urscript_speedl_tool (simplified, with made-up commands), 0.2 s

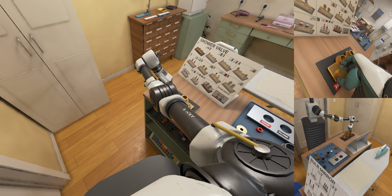R 121 573 574, 0 100 1, 91 0 -41, 27, tips 14 25 124, 25 67 125, 5 67 125, -10 43 56, -22 41 51. Base. Head -25 50. Camera 643, 0 77 63, 100 0 0

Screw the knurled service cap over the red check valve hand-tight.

speedl(in_tool([-0.002, -0.003, 0.000, -0.02, 0.02, -0.03]), a=5)
rq_move(223)
set_thumb([-0.012, -0.093, 0.034])
set_index([0.009, 0.052, 0.016])
set_middle([-0.002, 0.046, 0.019])
set_ring([0.000, 0.000, 0.000])
set_little([0.000, 0.000, 0.000])
set_base([0.000, 0.000, 0.00])
set_head([0.00, 0.00])
